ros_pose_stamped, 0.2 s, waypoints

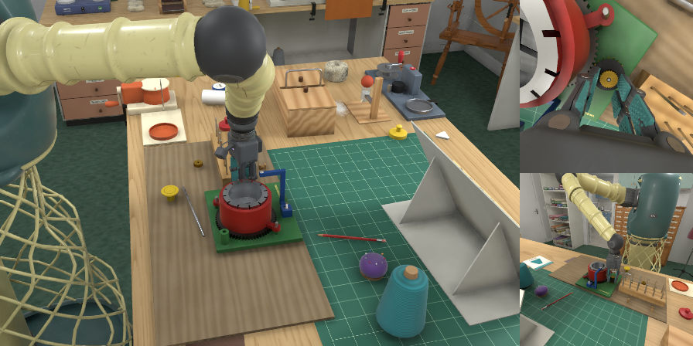R 615 -203 66, 0 0 -100, -4 100 0, 32. Base. Camera 218 -1276 919, 31 75 -58, 92 -38 0
pose: {position: {x: 0.6155, y: -0.2032, z: 0.0658}, orientation: {x: 0.019, y: -1.000, z: 0.001, w: 0.002}}
gripper: {position: 0.0323}
base: {forward: 0.0000, left: 0.0000, turn_left: 0.000}

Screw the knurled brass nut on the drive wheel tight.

pose: {position: {x: 0.6145, y: -0.1988, z: 0.0660}, orientation: {x: 0.156, y: -0.988, z: 0.001, w: 0.002}}
